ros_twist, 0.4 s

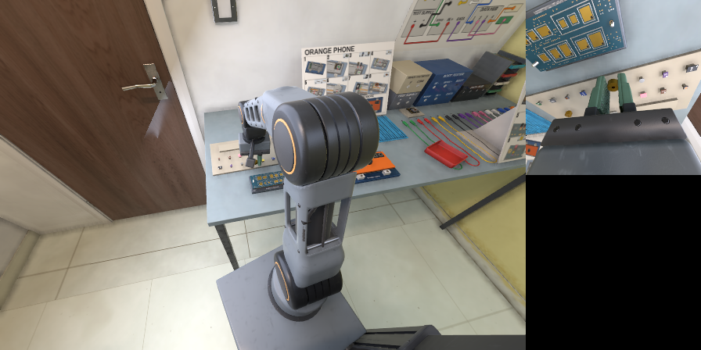R 440 -62 53, 1 0 -100, 36 93 0, 17. Base. Head -27 51. Camera 8 131 545, 56 -29 -77, -46 -89 0

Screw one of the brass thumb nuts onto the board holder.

twist: {linear: {x: -0.134, y: 0.078, z: 0.009}, angular: {x: 0.00, y: 0.00, z: 0.13}}
gripper: {position: 0.011}
cmd_vel: {linear: {x: 0.000, y: 0.000}, angular: {z: 0.000}}
head: {pan: 0.00, tilt: 0.00}
